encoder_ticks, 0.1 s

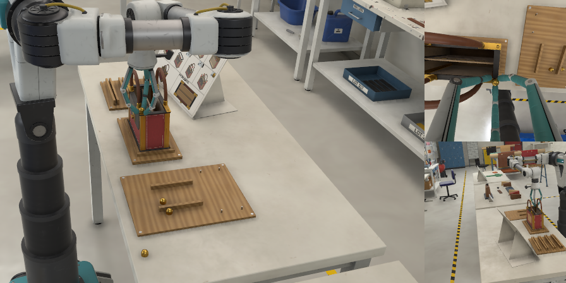R joints 93 19 -102 117 -93 80 42, 317 39 159, 0 0 -100, -55 -83 0, 17, tips 0 -16 200, 11 7 199, -14 8 199. Torso joints 476. Base. Camera -138 -1256 909, 41 75 -53, 90 -43 8
3102,2267,893,3381,989,2954,2521,17,0,-16,200,11,7,199,-14,8,199,476,0,0,2048

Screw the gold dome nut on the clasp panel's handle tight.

3093,2266,895,3380,982,2957,2834,0,0,-5,196,-2,-1,194,0,0,194,480,0,0,2048
